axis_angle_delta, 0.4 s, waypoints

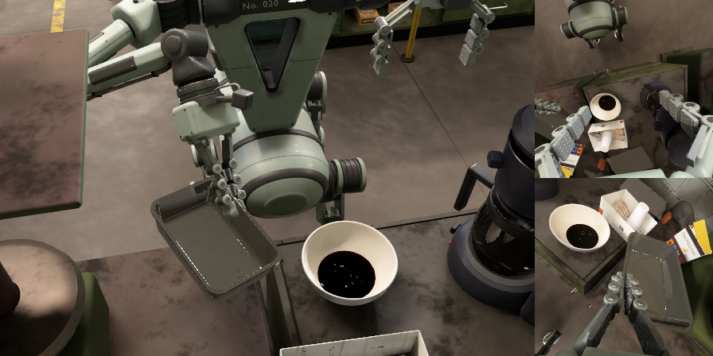R 583 -158 148, 68 15 -72, 45 -86 25, 2. L 530 130 319, 0 0 -100, 0 100 0, 116. Camera 1119 -208 784, -67 13 -73, 19 98 0

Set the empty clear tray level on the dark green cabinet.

right position: 0.3 -1.7 -5.4; rotation: 0.45 -0.23 -0.86 20.0; gripper: 0.0
left position: 0.0 0.0 0.0; rotation: 0.94 -0.33 0.06 0.1
